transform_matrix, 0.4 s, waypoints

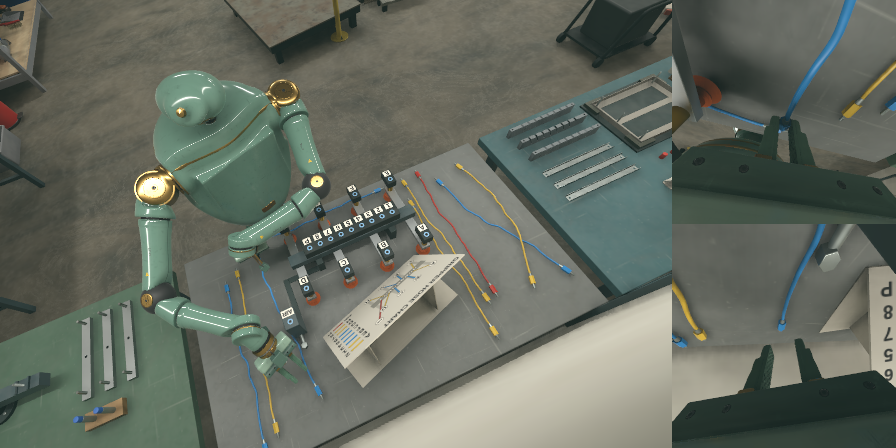R 667 -283 81, 70 9 -71, -13 99 0, 31. L 249 -145 60, -33 9 -94, -26 -97 0, 15. Base. Camera 887 -159 1087, -43 25 -87, 67 73 -13
right matrix: -0.702 -0.134 0.699 0.667 -0.098 0.991 0.091 -0.283 -0.705 -0.004 -0.709 0.081; gripper: 0.031
left matrix: 0.907 -0.258 -0.332 0.249 -0.240 -0.966 0.093 -0.145 -0.345 -0.004 -0.939 0.060; gripper: 0.015
base: 0.000 0.000 0.000

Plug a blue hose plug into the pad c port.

right matrix: -0.702 -0.080 0.708 0.728 -0.050 0.997 0.063 -0.278 -0.711 0.008 -0.703 0.015
left matrix: 0.907 -0.258 -0.332 0.249 -0.240 -0.966 0.093 -0.145 -0.345 -0.004 -0.939 0.061; gripper: 0.000
